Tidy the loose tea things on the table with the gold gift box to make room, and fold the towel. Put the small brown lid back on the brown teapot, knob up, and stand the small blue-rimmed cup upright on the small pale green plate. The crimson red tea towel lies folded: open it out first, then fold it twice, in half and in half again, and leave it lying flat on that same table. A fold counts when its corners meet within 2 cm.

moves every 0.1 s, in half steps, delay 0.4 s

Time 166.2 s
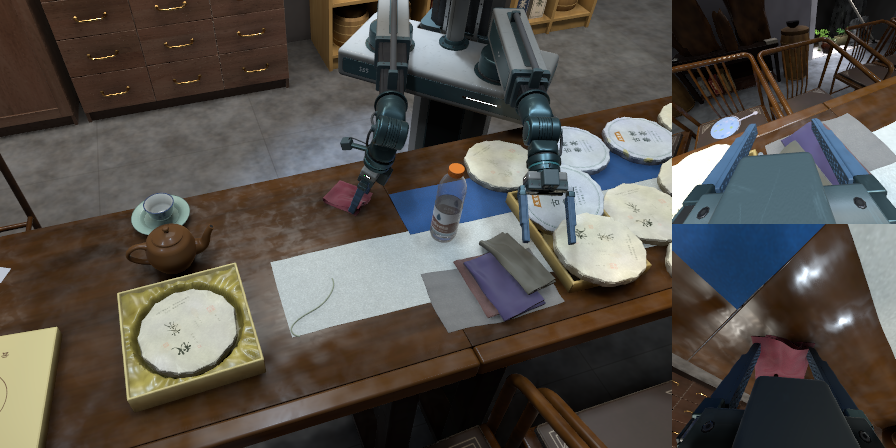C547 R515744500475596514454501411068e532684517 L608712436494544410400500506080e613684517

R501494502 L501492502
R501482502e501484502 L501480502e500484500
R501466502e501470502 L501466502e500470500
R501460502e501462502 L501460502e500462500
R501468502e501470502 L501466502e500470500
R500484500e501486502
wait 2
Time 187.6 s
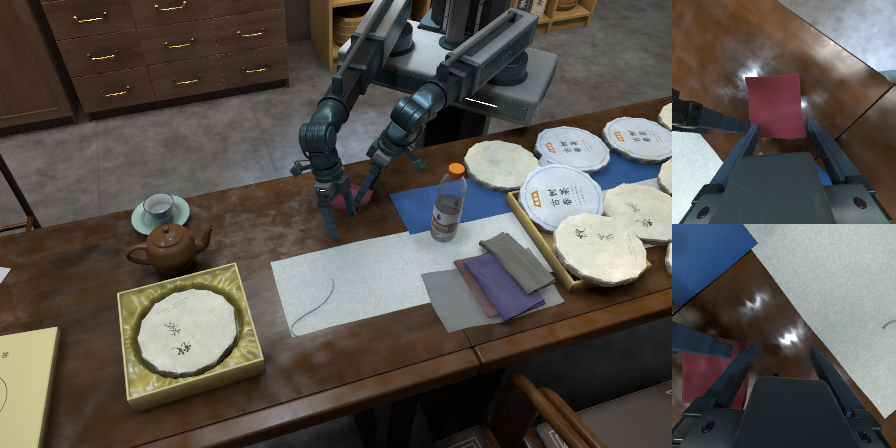C547 R507745479524596485454498411078e499684512 L517742505461592496542522588070e558684527

L501500502505500497500
L501500502505500497500
L500500500505502497500
L500500500505502497500
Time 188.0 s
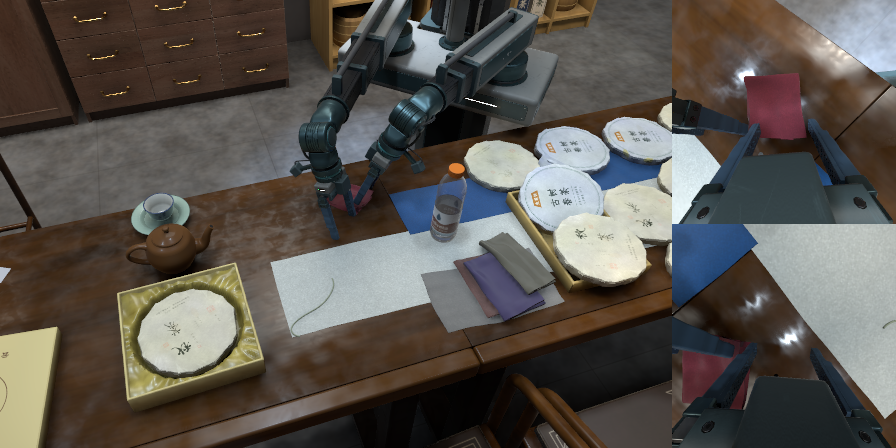C547 R507745479524596485454498411078e499684512 L517743505463593500543517589070e557684524

L501500502505500497500
L501500502505500497500
L501500502505502495500
L500500500505502495500
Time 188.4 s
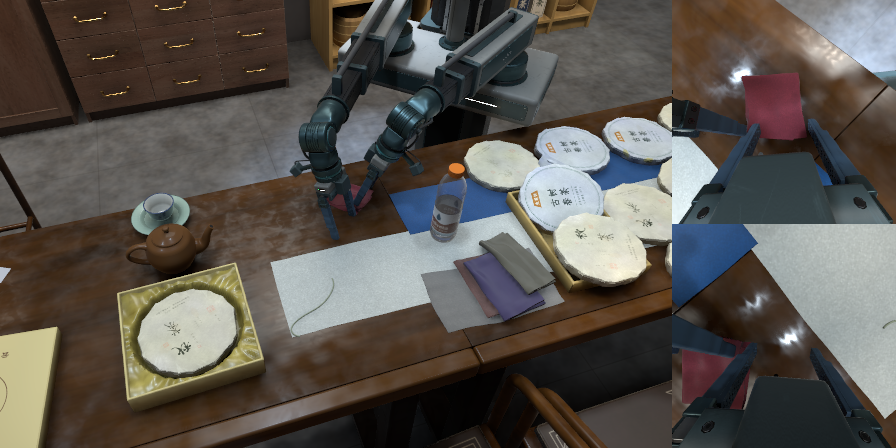C547 R507745479524596485454498411078e499684512 L517743505465594504544512589070e555684522

L500500500505500495500
L501500502505500495500
hold
hold
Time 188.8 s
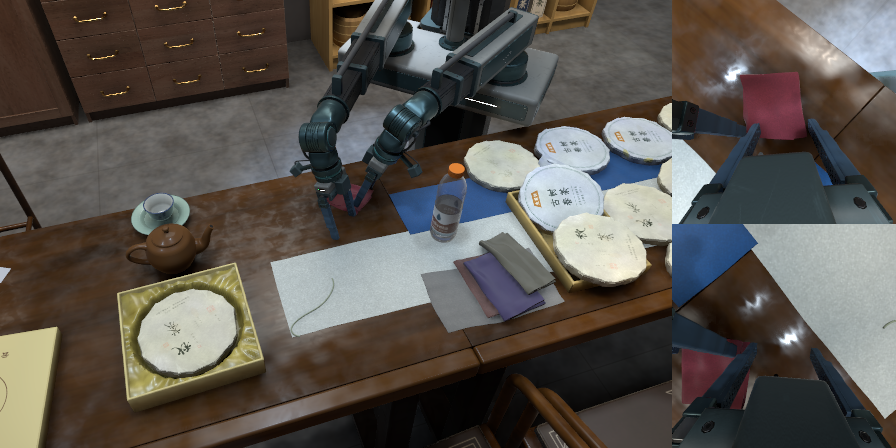C547 R507745479524596485454498411078e499684512 L517744505469595508545508589070e553684520

L501498502499500498500
hold
hold
hold
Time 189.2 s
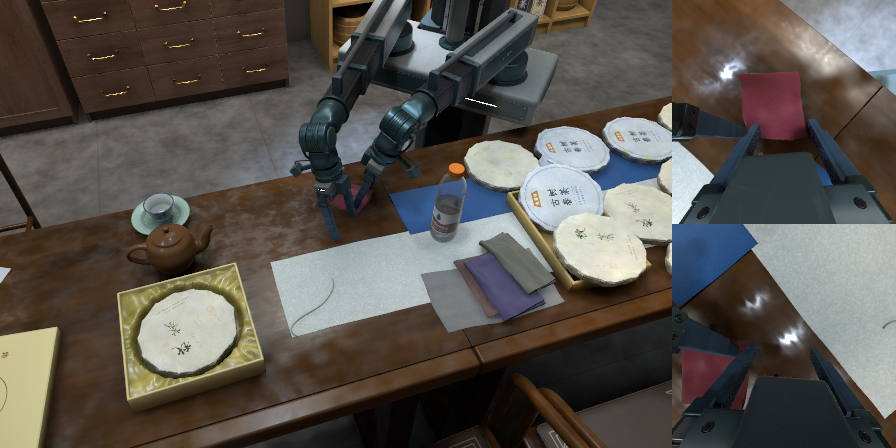C547 R507745479524596485454498411078e499684512 L517744505471595510545504589070e551684518

L501496502499500504500
L501494502496500507500
L501492502490500511500
L501490502489500511500
L502492501492498508500
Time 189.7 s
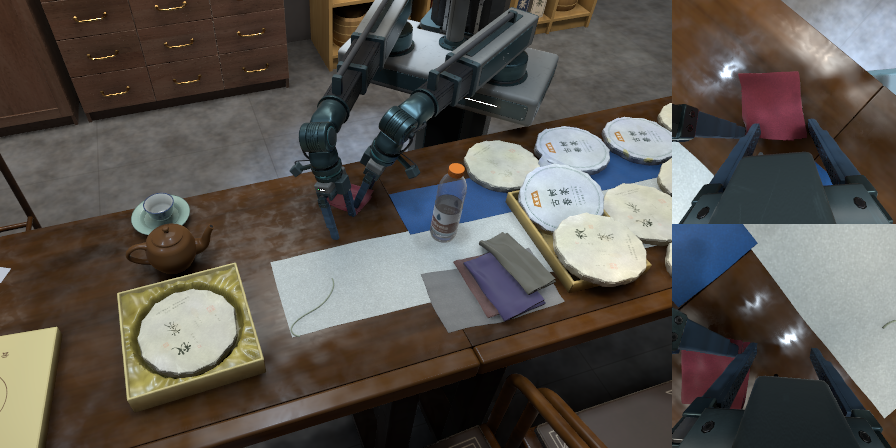C547 R507744479524596485454497411078e499684512 L517744505472595509545505589070e551684518

hold
hold
hold
hold
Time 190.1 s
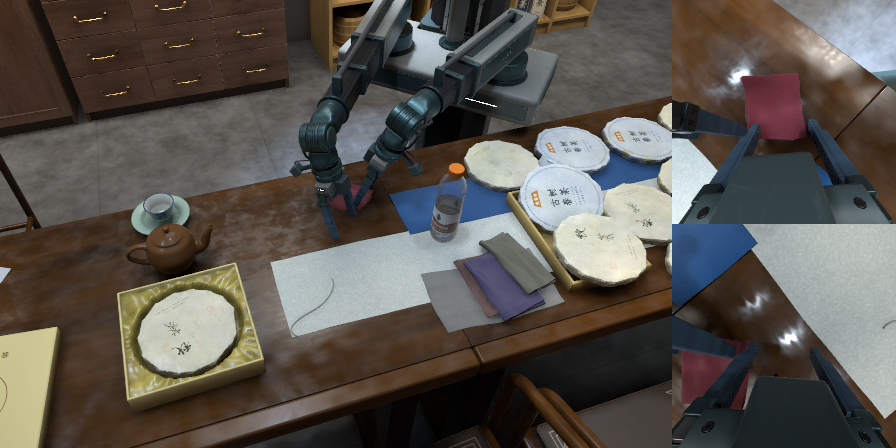C547 R507745479524596485454498411078e499684512 L517743505465593504544513589070e555684522

R501496502 L501496502
R501486502e501490502 L501488502e501490502
R501472502e501474502 L501472502e501474502
R501460502e500464500 L501460502e501464502
R501462502e500466500 L501462502e500466500
R501476502e500480500 L501476502e500480500
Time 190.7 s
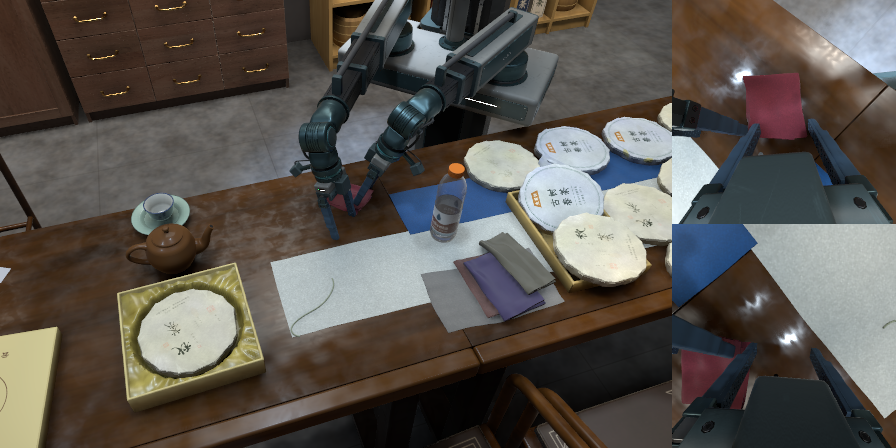C547 R506744479524596485454498411078e499684512 L517743505464593503544514589070e556684522

hold
hold
R502498508502500499492 L506502509499500496476
R502498514 L510504516498500492500
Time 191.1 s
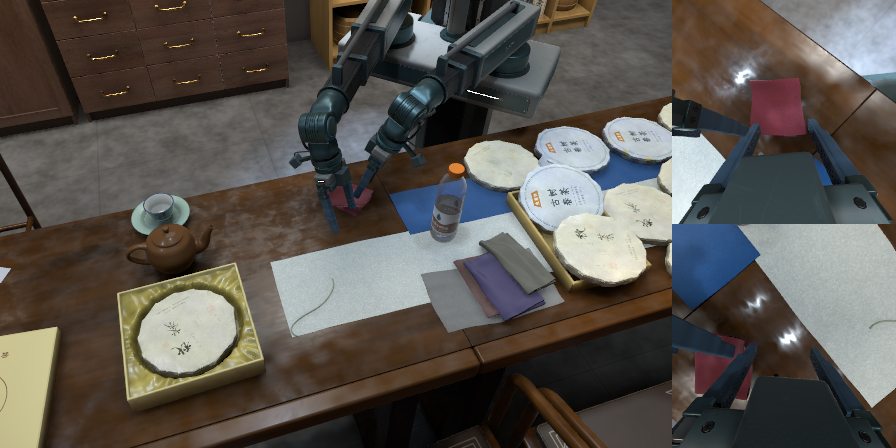C547 R506738479523596485454497411078e499678513 L517736505464593503544514589070e556678523

L510502514498500492500
hold
hold
hold
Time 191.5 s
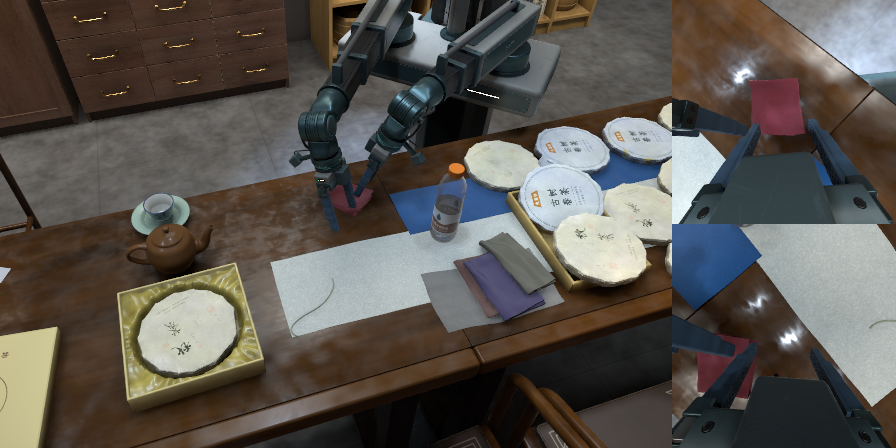C547 R507738480524596486454498411078e499677513 L518736506466594503544514589070e555677523

hold
hold
hold
hold
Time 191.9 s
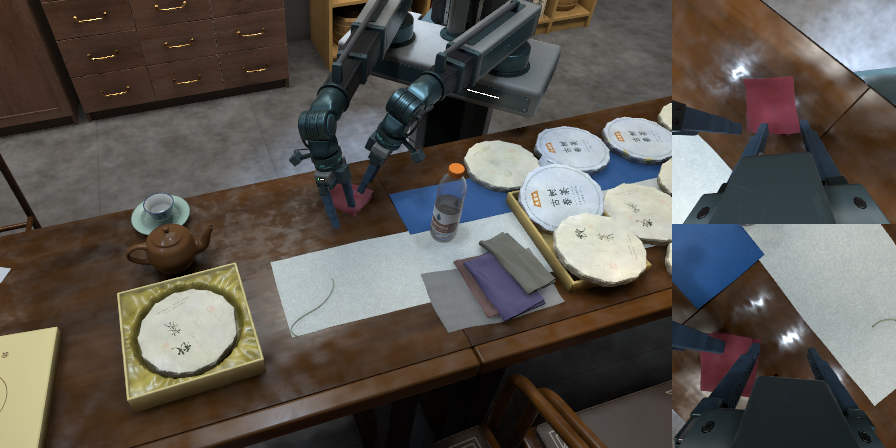C547 R507738481524596486454498411070e499677514 L518737507468595502544513589046e555677525

L499496502
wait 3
R501502502 L501502502
R501512502e500516500 L501512502e502516499
R501524502e500528500 L502524501e502528499
R502528501e500530500 L502528501e502530499
R502518501e500520500 L501518502e502520499
hold
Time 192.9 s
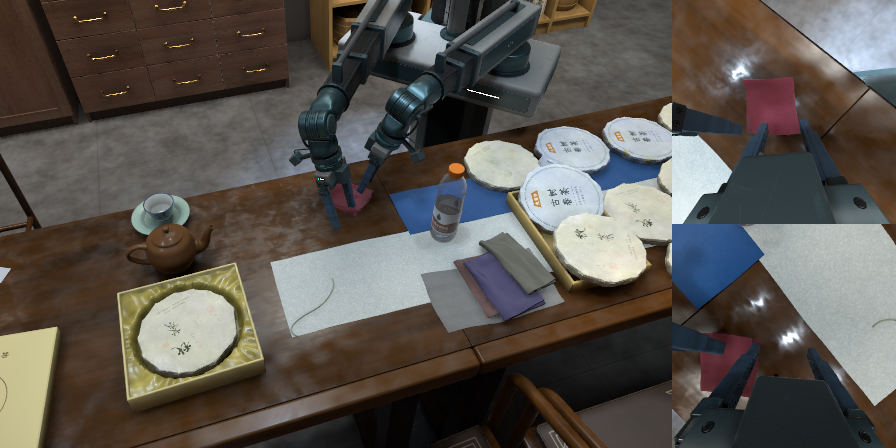C547 R507738481524596486454498411070e499677514 L518737508468595502544513589046e555677525

hold
hold
hold
hold
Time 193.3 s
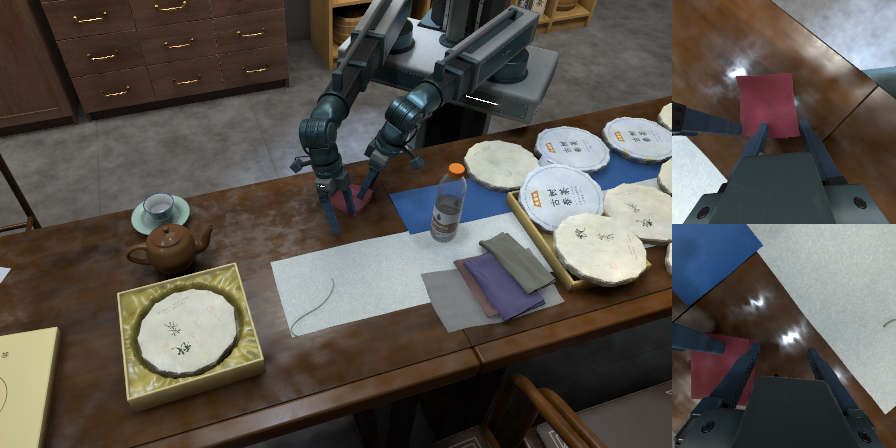C547 R507743481524596486454498411070e499683514 L518742508468595502544513589046e555683525

R501498502
R501500502 L500500500
R501504502 L500504500
R501504502 L501504502
R500504500 L502504501
hold
R501498502 L501498502
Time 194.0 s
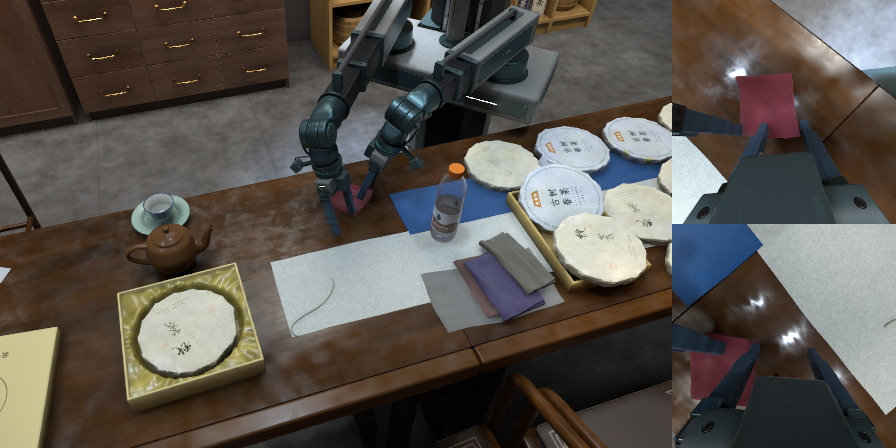C547 R507743481524596486454498411070e499683514 L518742508468595502544513589046e555683525

hold
hold
hold
hold
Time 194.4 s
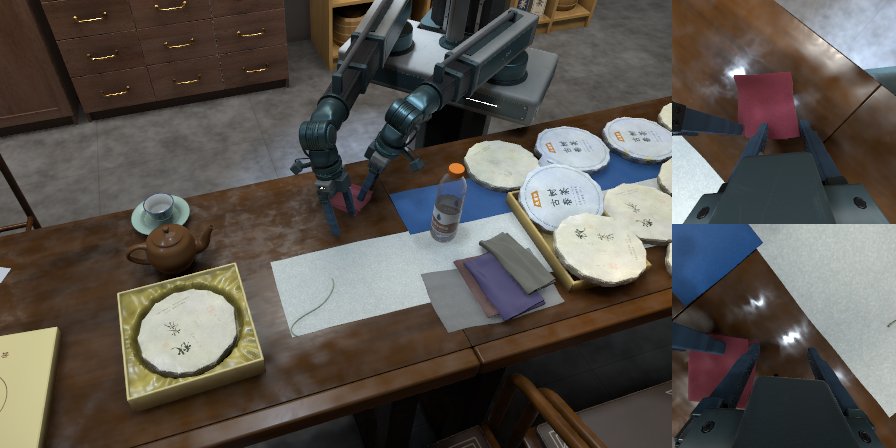C547 R507744481524596486454499411070e499684513 L518743508468595502544513589046e555684525

hold
R502496501498498501500
R506496500498496501500
R509498502499496502500
R509498502499494502500
R509496502498494501500
R509496502498496501500
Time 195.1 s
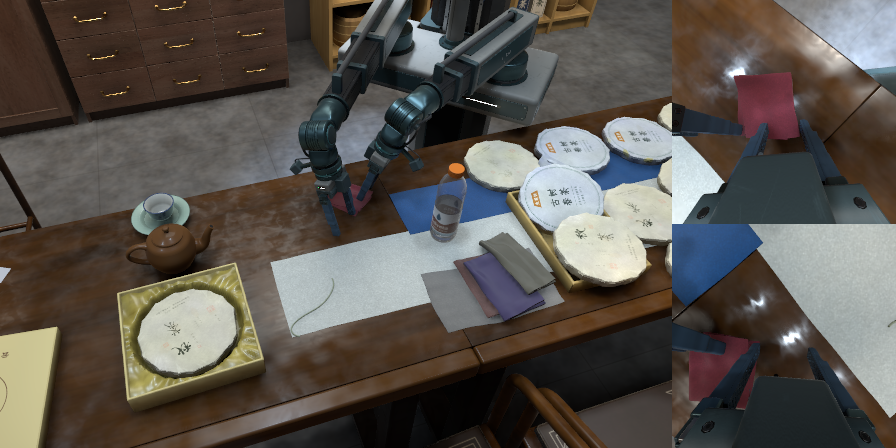C547 R507744481524596486454499411070e499684513 L518743508468595502544513589046e555684525

R511496501498496501500
R511496501498494501500
R511498501498494501500
R509498502498496501500
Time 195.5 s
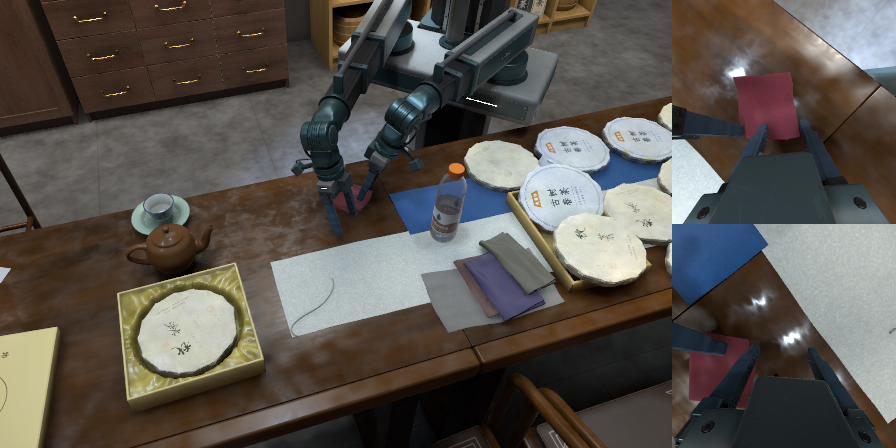C547 R508744481525596487457499409070e500684513 L518743508468595502544513589046e555684525

R509498502498496501500
R509498502498494501500
hold
R504496501
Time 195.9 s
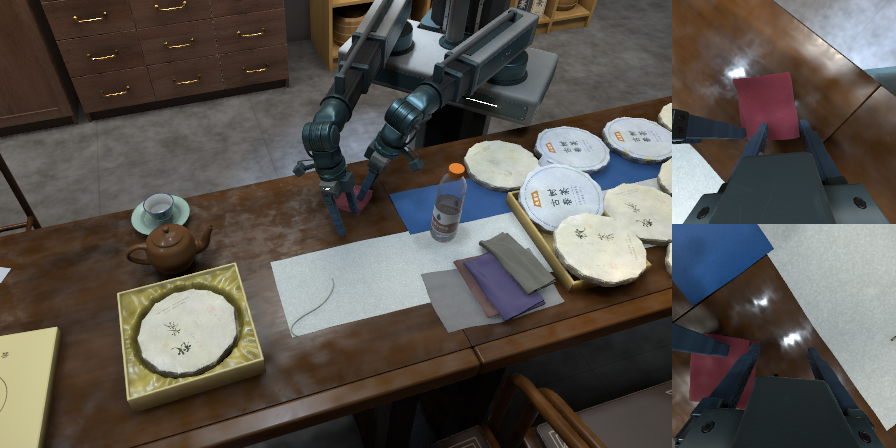C547 R510744481525596488461499408070e501684513 L518743508468595502544513589046e555684525

hold
hold
L504490499508502508504
L507484496514502515510
